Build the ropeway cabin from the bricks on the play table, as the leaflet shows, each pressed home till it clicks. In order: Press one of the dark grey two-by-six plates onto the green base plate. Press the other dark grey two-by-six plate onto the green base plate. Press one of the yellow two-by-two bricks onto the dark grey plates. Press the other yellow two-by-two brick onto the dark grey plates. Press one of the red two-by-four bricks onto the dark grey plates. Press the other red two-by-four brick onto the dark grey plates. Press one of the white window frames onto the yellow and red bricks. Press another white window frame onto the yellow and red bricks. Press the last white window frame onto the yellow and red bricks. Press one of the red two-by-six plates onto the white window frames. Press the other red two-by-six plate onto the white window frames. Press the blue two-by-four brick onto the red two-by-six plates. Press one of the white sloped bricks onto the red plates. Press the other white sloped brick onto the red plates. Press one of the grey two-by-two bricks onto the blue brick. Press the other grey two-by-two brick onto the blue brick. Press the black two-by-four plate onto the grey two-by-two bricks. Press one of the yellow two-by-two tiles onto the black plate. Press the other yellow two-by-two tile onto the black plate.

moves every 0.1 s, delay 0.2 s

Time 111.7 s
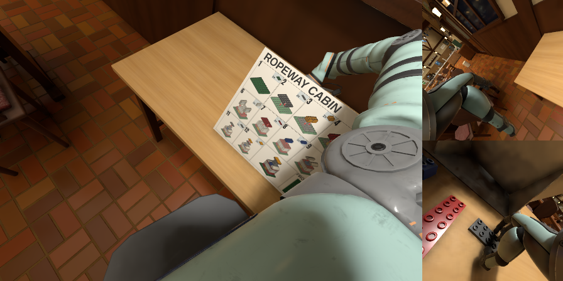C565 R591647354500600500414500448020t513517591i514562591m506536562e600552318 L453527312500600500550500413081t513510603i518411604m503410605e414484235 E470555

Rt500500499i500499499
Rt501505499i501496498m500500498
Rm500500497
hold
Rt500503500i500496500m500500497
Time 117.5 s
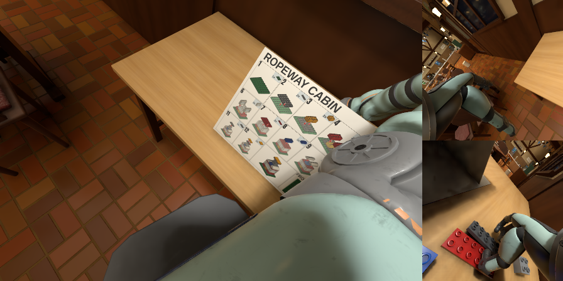C565 R611644343500600500428500570027t513512590i513566591m505536562e614535300 L453527312500600500550500413081t513510603i518411604m503410605e414484235 E470555

R495499503
R495499503
R495499503
R495500503
R496501502
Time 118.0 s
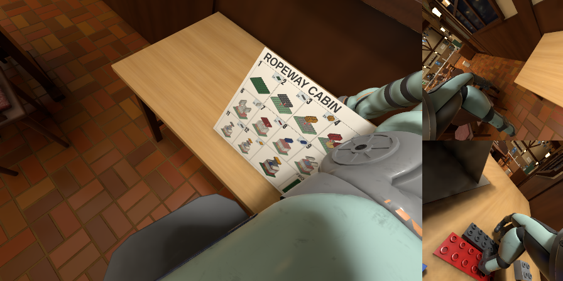C565 R609645345500600500429500570027t513512590i513566591m505536562e614536301 L453527312500600500550500413081t513510603i518411604m503410605e414484235 E470555

R497501502
R497501502
R496501502
R500499498t501500500
hold
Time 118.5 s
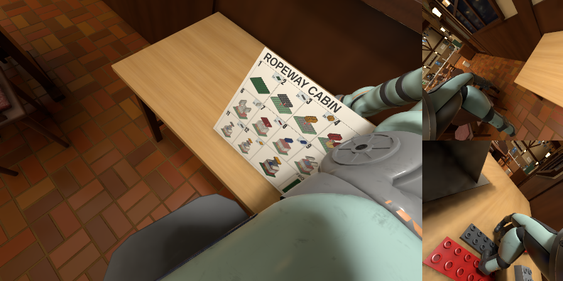C565 R607645347500600500429500570027t513512590i513566591m505536562e614537302 L453527312500600500550500413081t513510603i518411604m503410605e414484236 E470555

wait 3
Rt501500501
R500500499
R499500500
R497500501
R496500502
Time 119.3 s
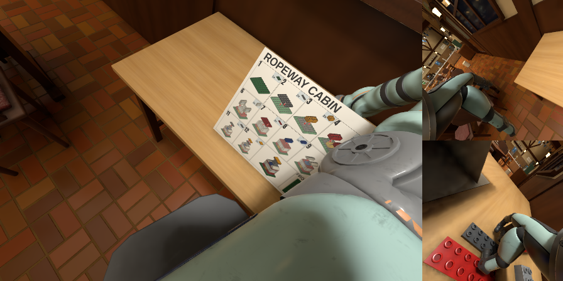C565 R607645347500600500428500570027t514512590i513566591m505536562e614537302 L453527312500600500550500413081t513510603i518411604m503410605e414484236 E470555

R495500503
R494500503t499500500
R494500503
R494500504
R495500504
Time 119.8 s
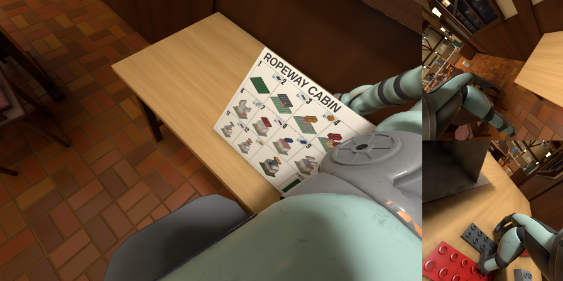C565 R606645348501600500429501570027t514512591i513566591m505536562e614537302 L453527312500600500550500413081t513510603i518411604m503410605e414484236 E470555

hold
R498499500
R500499499501499500500
R502498497501498500500
R504498496500498500500
